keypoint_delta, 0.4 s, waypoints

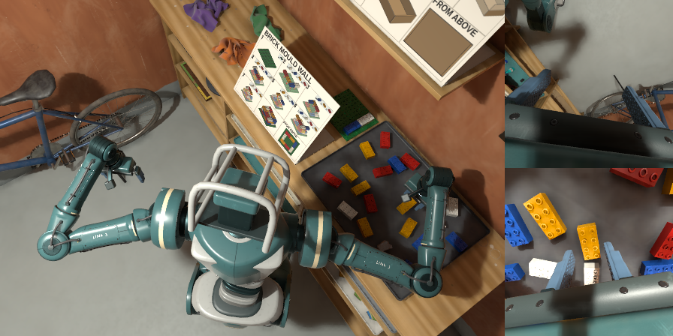R 543 1253 460, -1 100 1, -64 -1 77, 46. L -433 1202 528, 0 100 0, -99 0 13, 110. Base. Camera 1320, 0 91 42, 100 0 0

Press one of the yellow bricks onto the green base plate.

R501541502497501498502501502 L500500500
